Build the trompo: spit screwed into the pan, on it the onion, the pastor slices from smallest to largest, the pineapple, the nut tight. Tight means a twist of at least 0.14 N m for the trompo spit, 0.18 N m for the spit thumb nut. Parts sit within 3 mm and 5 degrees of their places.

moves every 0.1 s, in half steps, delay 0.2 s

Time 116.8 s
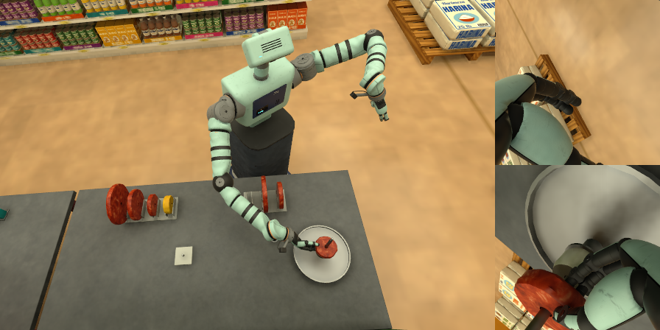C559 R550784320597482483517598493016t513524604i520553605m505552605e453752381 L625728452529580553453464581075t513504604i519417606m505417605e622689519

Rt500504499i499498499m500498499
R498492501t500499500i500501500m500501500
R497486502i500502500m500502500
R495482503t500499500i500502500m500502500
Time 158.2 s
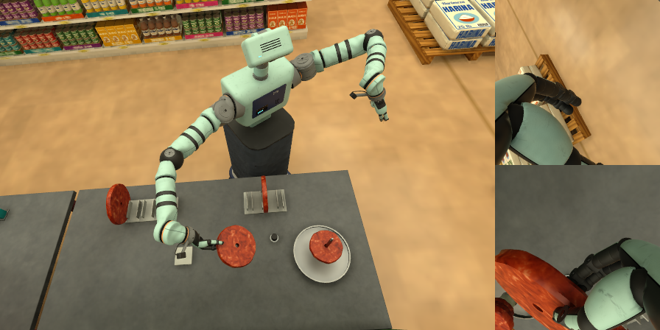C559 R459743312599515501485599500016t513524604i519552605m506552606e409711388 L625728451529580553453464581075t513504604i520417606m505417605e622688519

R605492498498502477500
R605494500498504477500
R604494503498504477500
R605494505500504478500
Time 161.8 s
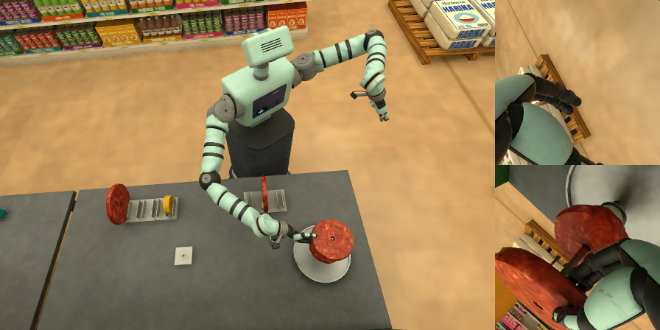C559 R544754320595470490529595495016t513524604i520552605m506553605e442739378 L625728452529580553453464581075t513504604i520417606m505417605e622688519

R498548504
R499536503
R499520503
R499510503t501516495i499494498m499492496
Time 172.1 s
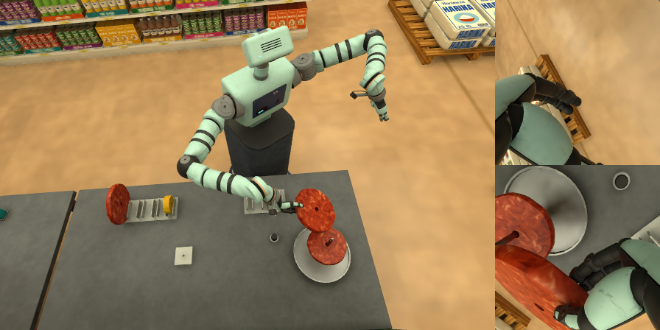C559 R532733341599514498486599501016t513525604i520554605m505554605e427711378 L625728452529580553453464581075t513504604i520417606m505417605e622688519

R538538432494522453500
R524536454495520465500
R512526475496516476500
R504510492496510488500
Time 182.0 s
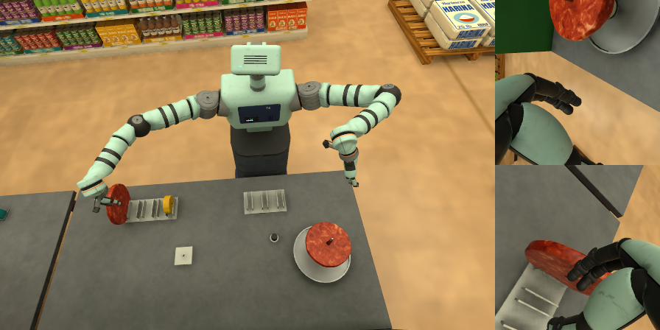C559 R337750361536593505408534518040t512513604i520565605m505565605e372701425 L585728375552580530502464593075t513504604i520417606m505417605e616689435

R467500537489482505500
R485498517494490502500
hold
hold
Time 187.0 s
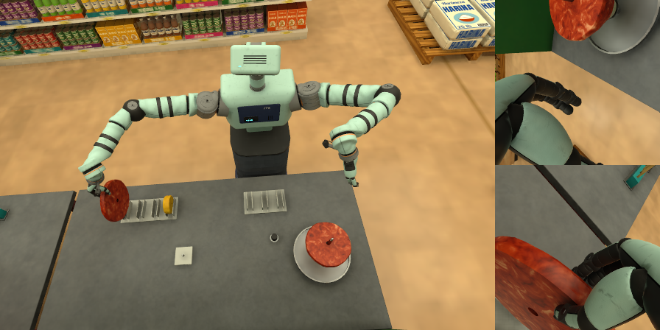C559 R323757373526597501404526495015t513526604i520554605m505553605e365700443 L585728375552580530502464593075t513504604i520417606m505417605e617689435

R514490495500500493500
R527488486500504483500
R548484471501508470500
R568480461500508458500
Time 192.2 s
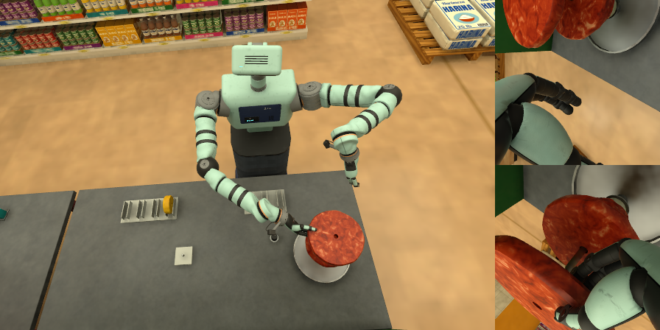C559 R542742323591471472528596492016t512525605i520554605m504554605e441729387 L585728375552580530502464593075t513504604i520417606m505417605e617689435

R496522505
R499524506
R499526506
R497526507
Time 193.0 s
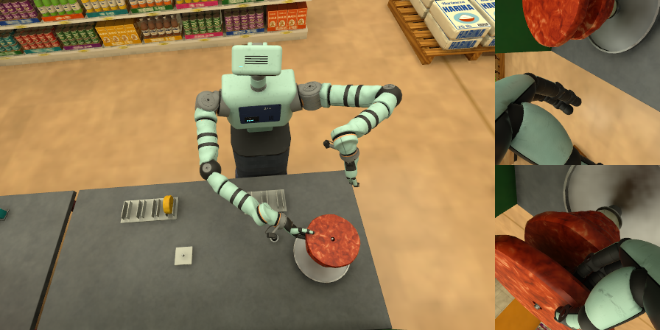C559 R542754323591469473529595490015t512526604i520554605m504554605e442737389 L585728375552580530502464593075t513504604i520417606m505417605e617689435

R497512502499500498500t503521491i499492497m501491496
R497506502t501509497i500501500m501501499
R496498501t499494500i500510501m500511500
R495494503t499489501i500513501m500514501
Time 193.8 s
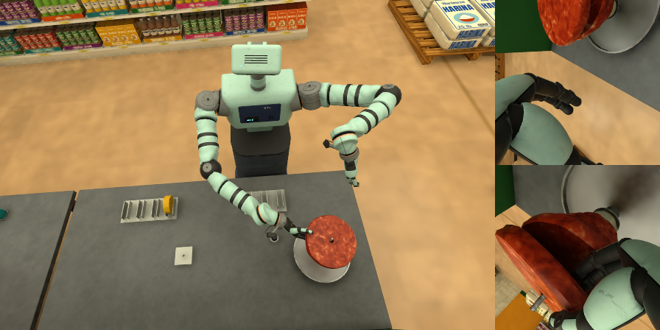C559 R542754324591470473529595490031t513516605i520563605m505557605e442738389 L585728375552580530502464593075t513504604i520417606m505417605e616689435

R476518507t500502500m500512499
R476522507m500513499
R485518506500500500500m500511499
R486518507m500511500
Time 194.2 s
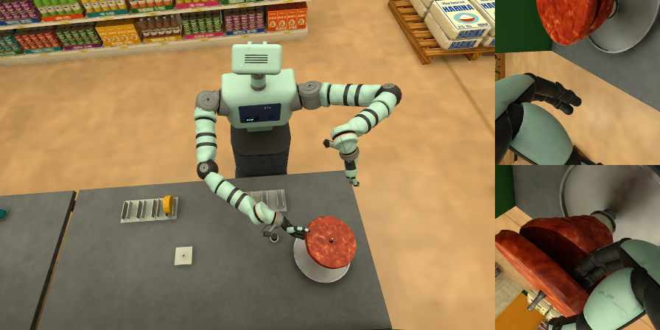C559 R538755325591469473529595489038t512513605i520564605m505562605e438739390 L585728376552580530502464593075t513504604i520417606m505417605e616689435

R486516507
R484510509i500497500m500506502
R481512511i500496500m500505502
R480512509i500495500m500505502
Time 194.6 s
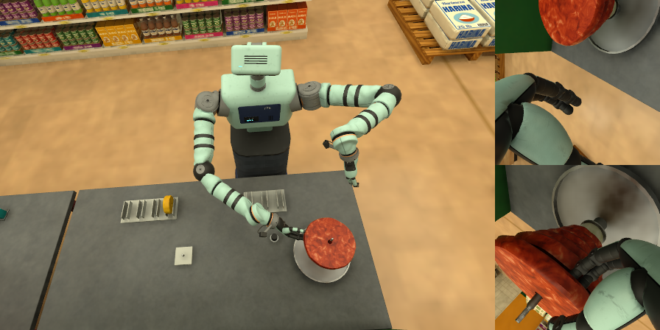C559 R535759326591469473529595490041t512514605i520567605m505567604e434741390 L585728375552580530502464593075t513504604i520417606m505417605e616689435

R485500506m500496501
R491496504i500495500m500493500
Ri500496500
hold
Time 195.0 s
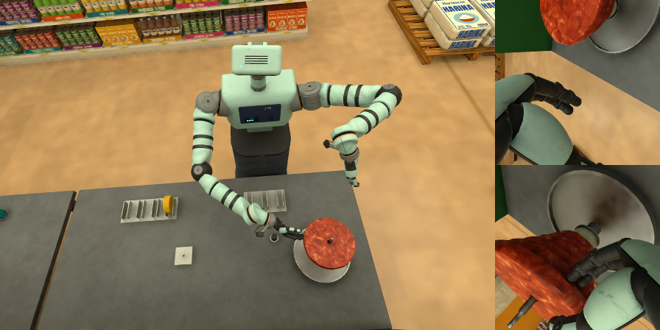C559 R532762327591469473529595489041t512514605i520565606m505571606e431743391 L585728375552580530502464593075t513504604i520417606m505417605e616689435

Rm500498500
hold
R498496504i500499499
R490496507
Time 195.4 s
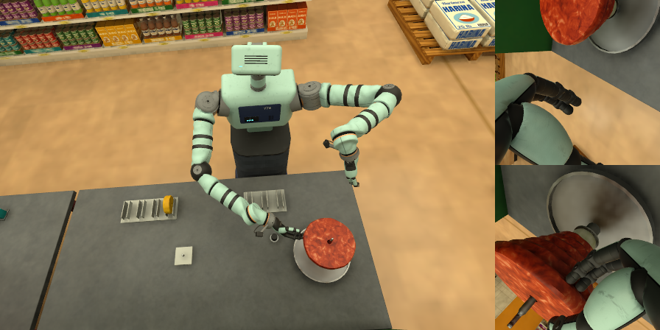C559 R531762327591469473529595489037t512514605i520562606m505565606e431743391 L585728375552580530502464593075t513504604i520417606m505417605e617689435

R478496510i500500499
R454492517501492502500i500502500
R428488526502482503500
R407484530503470505500
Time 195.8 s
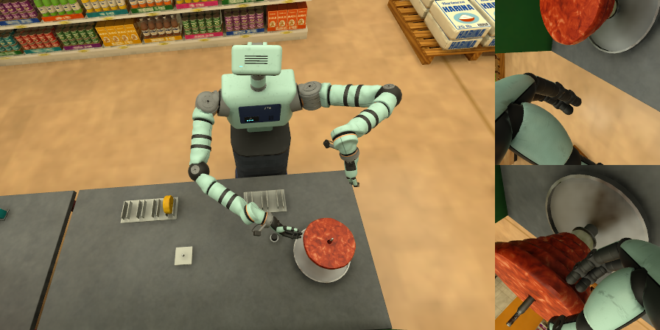C559 R528762328592470474529595490036t512514605i520562605m505564606e428743391 L585728375552580530502464593075t513504604i520417606m505417605e617689435

R396478533502464510500
R389474533501466516500
R386474532499472520500t500498500i500503501m500502500
R386474532497480524500t500492500i500508501m500508500
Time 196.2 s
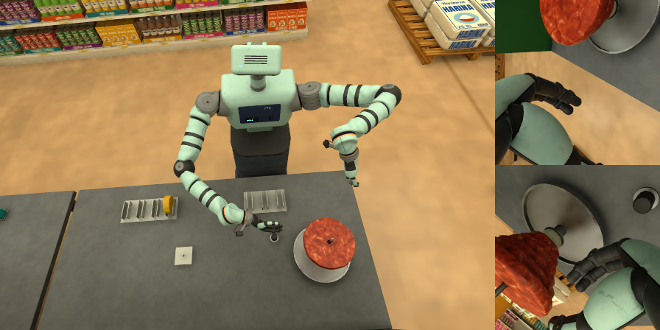C559 R508759335597476493523597498037t512515605i520564605m505564606e412741394 L585728375552580530502464593075t513504604i520417606m505417605e617689435

R386476532495488528500t500487500i500513500m500513500e428436526
R385478531494496531500t500483500i500516500m500517500e427432536
R384480529491504533500t501482499i500517499m500517500
R384482529491512536500t501487498i500512498m500513499
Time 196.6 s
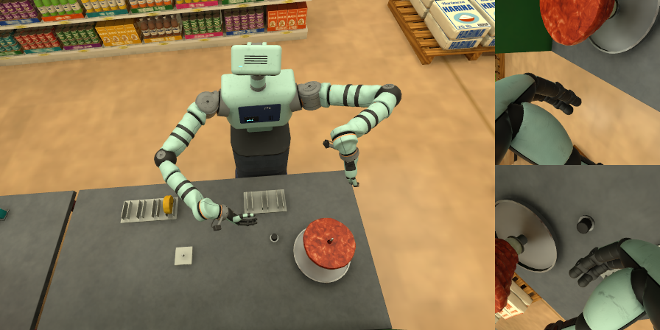C559 R483755342600495504505600497056t512505605i520574606m505574606e395729400 L585728375552580530502464593075t513504604i520417606m505417605e617689435

R384484529490520538500
R385488531491528543500
R386492532493534546500i500501500
R390498535494542548500
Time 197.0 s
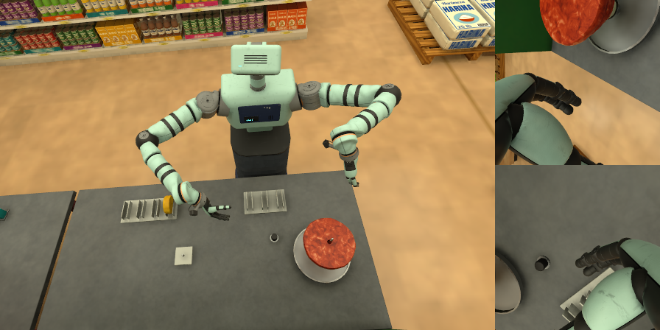C559 R457752347597523490476597491081t513490603i520588604m506589605e379715413 L585728375552580530502464593075t513504604i520417606m505417605e616688435

R395504534496550551500
R402508534499556552500
R409512534502560552500
R418518532504562551500
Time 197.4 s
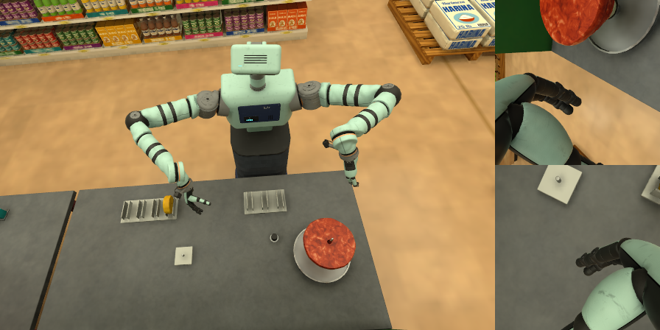C559 R432754354573554459442581503081t513489603i520589604m506590605e370702428 L585728375552580530502464593075t513504604i520417606m505417605e616689435

R427524531507564549500
R436530530512566545500
R443536530514568544500
R448540531517568542500
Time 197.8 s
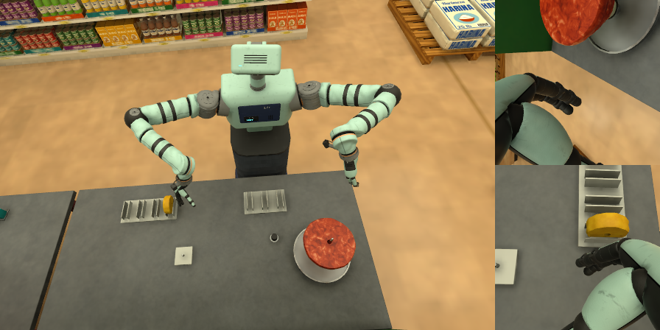C559 R413760360524575438426555538081t513489603i520589604m506590605e370699430 L585728375552580530502464593075t513504604i520417606m505417605e616689435

R454544532518568541500
R461550535522570538500
R466556536522572536500e556526430
R472560534522568531500e554530438
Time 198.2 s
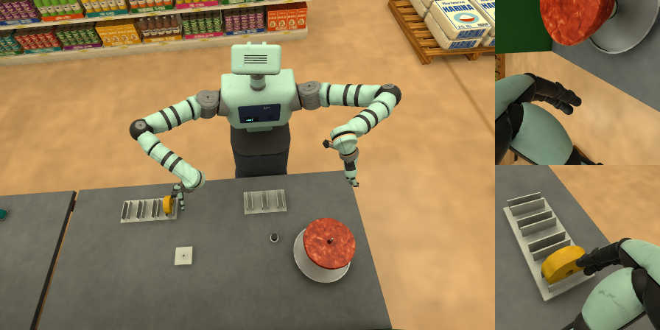C559 R400770367471582450444527578081t513489603i520589604m506590605e377702417 L585728375552580530502464593075t513504604i520417606m505417605e616689435

R476556531519562528500
R484542526516546520500
R491526518510528510500e526520477
R495512511503514505500
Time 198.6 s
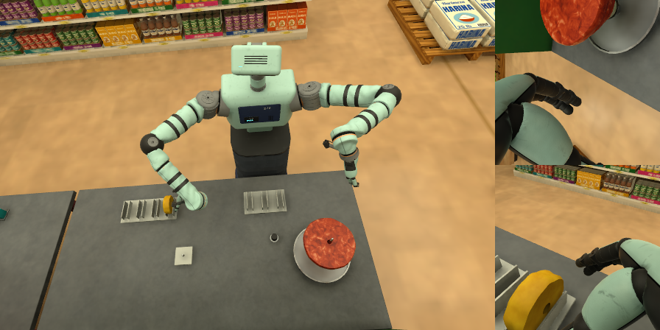C559 R393783375436576487485504599081t513489603i520589604m506590605e387710405 L585728375552580530502464593075t513504604i520417606m505417605e616689435

hold
hold
hold
hold
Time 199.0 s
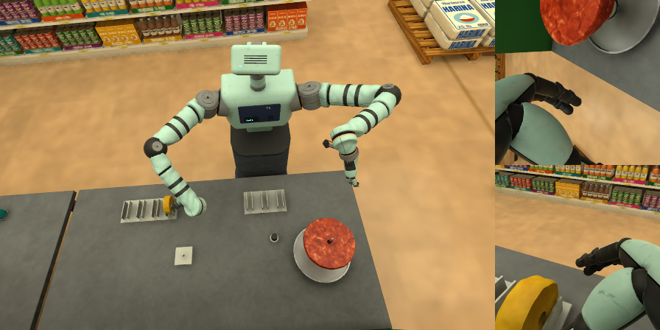C559 R392786377433574496494500600081t513489603i520589604m506590605e390712402 L585728375552580530502464593075t513504604i520417606m505417605e617689435

hold
R498498501
R496498501
hold
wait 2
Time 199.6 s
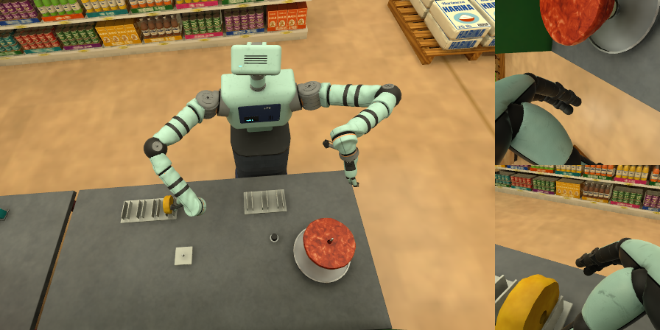C559 R392786377433574495494501600081t513489603i520589604m506590605e390712402 L585728375552580530502464593075t513504604i520417606m505417605e616689435

Rt500498500i500503499m500501500
Rt500492496i499510495m499506497
Rt500486492i498516490m499513492
Rt499484488i498516488m498517488
Rt498488490i499514489
Rt498493493i499508492m499509493
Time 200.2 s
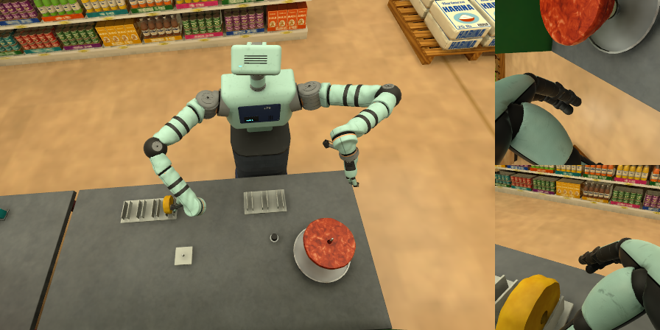C559 R392786377433574495494501600081t513481599i519596601m505596602e390712402 L585728375552580530502464593075t513504604i520417606m505417605e616689435

Rt501497497i500504496
hold
R499498503t501500501i500497503m500498502
R494502502t500504504i500494505m500495504
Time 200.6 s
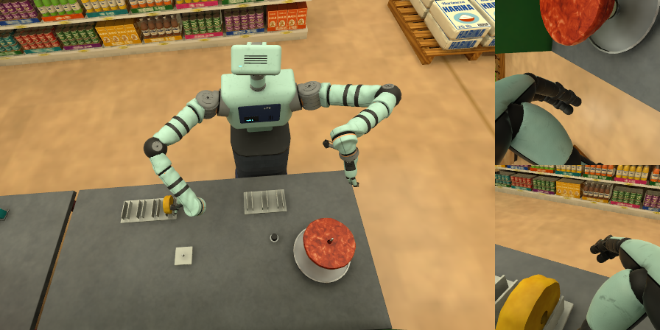C559 R392786377433574495494501600081t512470589i518610590m503610591e390712402 L585728375552580530502464593075t513504604i520417606m505417605e616689435

R488510501m500495504
R481520501t500504503m500496503
R471530500i500498501
R466536499t500499499i500498501m500499500
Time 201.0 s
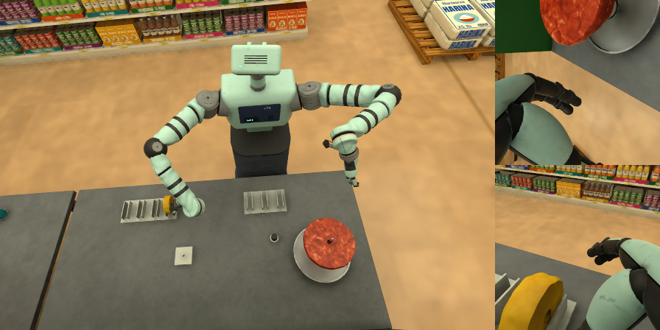C559 R390788376433574495494501600081t513473593i518605595m504606595e390713402 L585728375552580530502464593075t513504604i520417606m505417605e616689435

R466536499500500500500t500504502i500494503m500497501
R471530500t500501501i500500499m500500501
R477524502t500503502i500498501m500499501
R482516503t500508504i500495502m500497501
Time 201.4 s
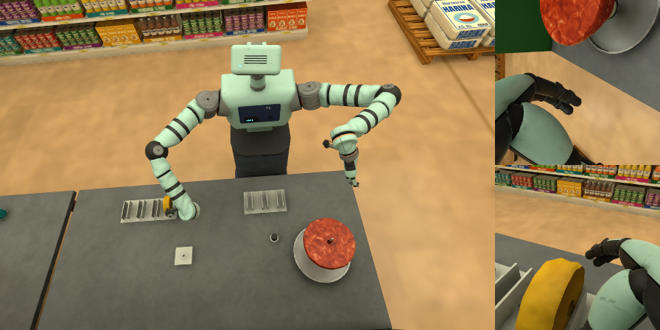C559 R383796376433574496494500600081t513475594i518601597m504603596e389719403 L585728375552580530502464593075t513504604i520417606m505417605e616689435

R490508502t500499499i500502499m500501499
Rm500502499
Rt500495498
R498498501t500495497i500501500m500499501
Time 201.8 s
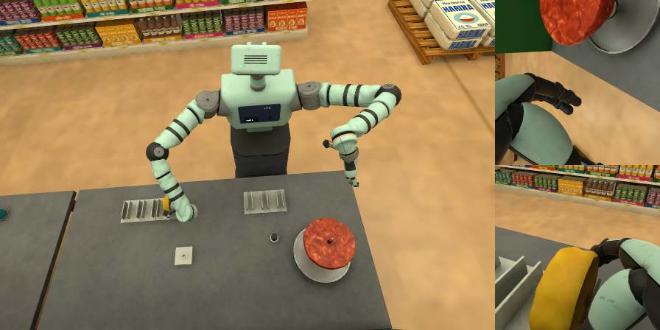C559 R380800376433574496494500600081t513477595i518600596m504603597e389722403 L585728375552580530502464593075t513504604i520417606m505417605e616689435

Ri500497503m500495504
Rt500498498i500496503
Ri500494504m500495504
Ri500494504m500495503
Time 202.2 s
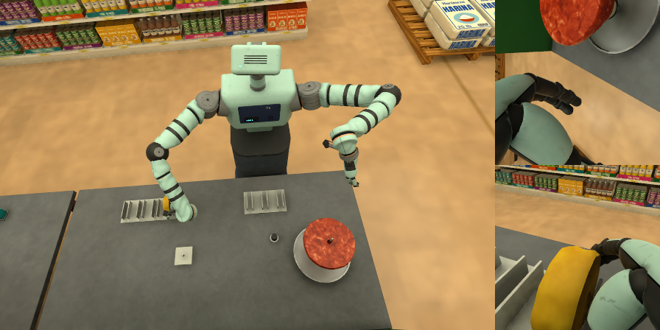C559 R379800376433574496494500600081t513472592i518602597m504601598e389722403 L585728375552580530502464593075t513504604i520417606m505417605e616689435

Ri500495503m500494503
Ri500498501m500494503
Ri500500499m500495503
Ri500501499m500495502
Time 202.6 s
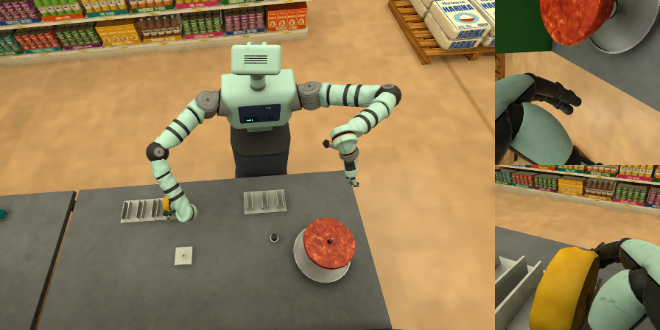C559 R379800376433574496494500600081t513472592i518596601m504595602e389722403 L585728375552580530502464593075t513504604i520417606m505417605e616689435

Rm500495501
Ri500502499m500499500
Rt500504503i500498501m500499501
Rt500510506i500493503m500496501
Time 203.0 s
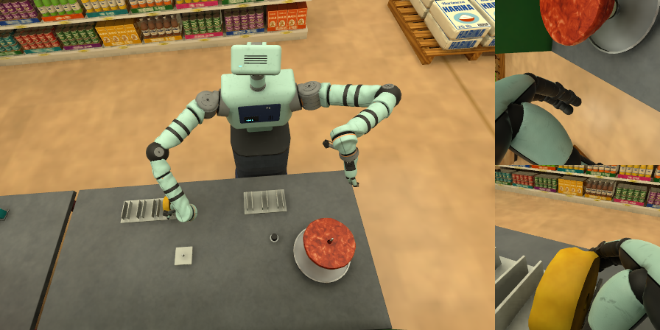C559 R379800376433574496494500600081t513472592i518596600m504589605e389722403 L585728375552580530502464593075t513504604i520417606m505417605e616689435

Rt500517509i499486504m500492501
Rt500517508i499487504m500491501
Rt500515505i500486504m500487500
Rt501518505i500483505m500482499
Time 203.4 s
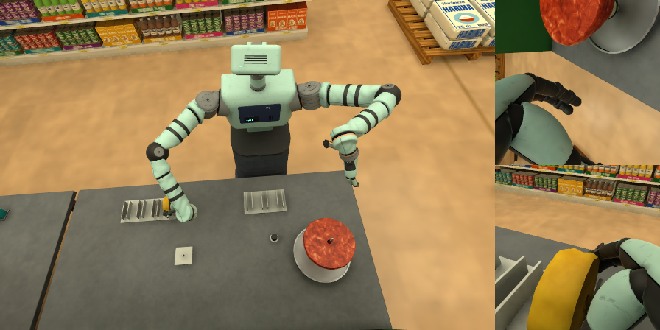C559 R379800376433574496494500600081t513482599i518588602m504587605e389722403 L585728375552580530502464593075t513504604i520417606m505417605e616689435

Rt501520505i500482505m500482499
Ri499480505m500481499
Rt499516503i498481504
Rm500482499
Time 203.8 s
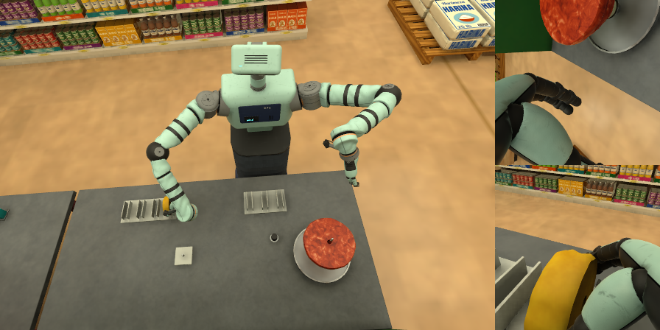C559 R380799376433574496494500600081t513487601i519590604m504585606e389722403 L585728375552580530502464593075t513504604i520417606m505417605e616689435

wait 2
R497496502
R497486502
R498472501t499514503i499480504
R499458503
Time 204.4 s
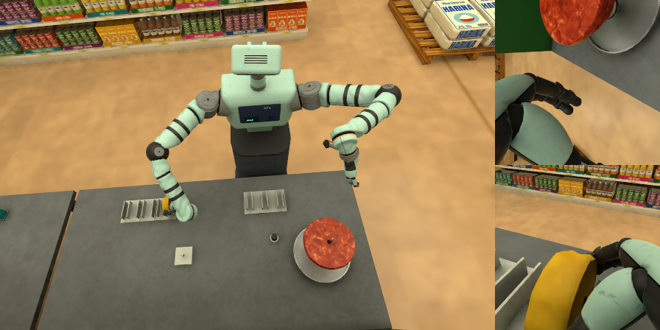C559 R380799376433574496494500600081t513488602i518589604m503585606e389721403 L585728375552580530502464593075t513504604i520417606m505417605e616689435

R501446509500502500500
R505440518t497513502m502480499
R511440541500504500500
R516444565500508500500
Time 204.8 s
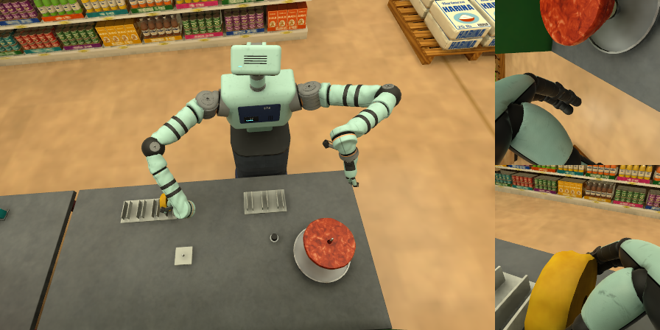C559 R379790377433574496494500600081t514487602i518590604m502586605e386715405 L585728375552580530502464593075t513504604i520417606m505417605e616689435

R514456563500508500500
R510474549500506500500
R506486530i498478504
R502494510503502501500
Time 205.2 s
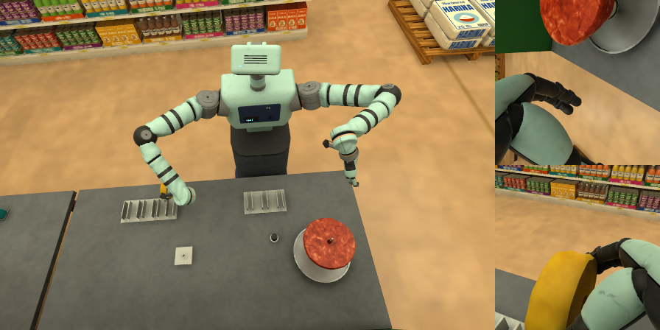C559 R382779389433574498498501600081t514488602i518590604m503586605e380706412 L585728375552580530502464593075t513504604i520417606m505417605e616689435

hold
Rt496513502m502479499
R502496503
R502488503e502494499 L501488504e499494498
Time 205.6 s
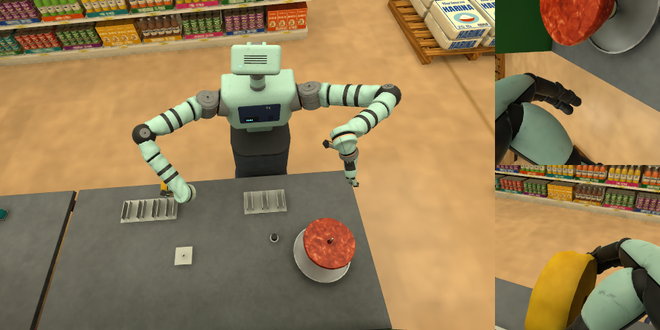C559 R383779391433574499499500600081t514488602i518589604m503586605e379705414 L585728375552580530502464593075t513504604i520417606m505417605e616689435

R501474504e506478501 L501474504e497478502
R501460504e508460502 L499460506e495464503
R501448502e511450502 L500450507e495458503
R501446502e513446501 L501448504e495454503
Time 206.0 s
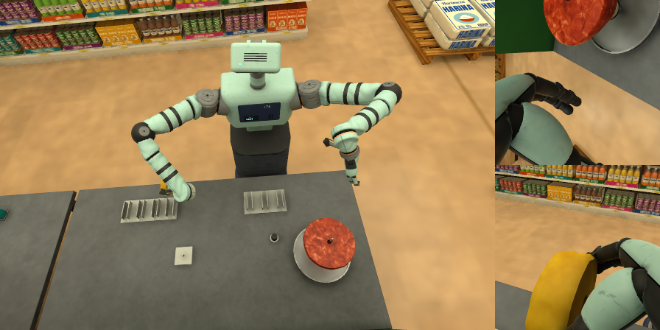C559 R383775391433574499499500600081t513487602i518590604m503586606e379703414 L585724375552580530502464593075t513504604i520417606m505417605e616686435

R501456502498500501500t498513502i498477505m501478499e512452499 L501458502e494458502
R501464502e509462499 L501466502e496466501
R501464502e509464499 L500466500e497468499
R500460500e510460498 L500462500e497460502
